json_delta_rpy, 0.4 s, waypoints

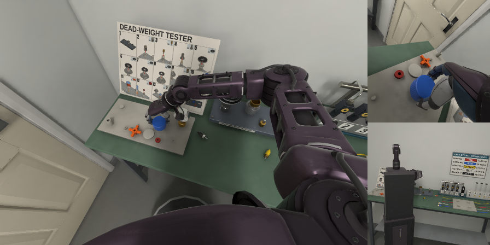R 465 10 47, 0 0 -100, 25 97 0, 48, tips 13 8 104, 20 70 105, 6 68 105, -8 34 48, -18 35 43. Base. Head -12 58. Camera 119 -17 569, 52 -11 -85, -21 -98 0

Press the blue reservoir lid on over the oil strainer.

{"arm": {"position": {"x": 0.3, "y": -6.2, "z": 89.5}, "grip": 0.42, "thumb": {"thumb_x": 1.0, "thumb_y": 18.2, "thumb_z": -2.6}, "index": {"index_x": -0.7, "index_y": -8.7, "index_z": -0.6}, "middle": {"middle_x": -0.3, "middle_y": -10.7, "middle_z": -2.4}, "ring": {"ring_x": 0.0, "ring_y": 0.2, "ring_z": -0.1}, "little": {"little_x": 0.7, "little_y": -1.2, "little_z": 1.0}}}
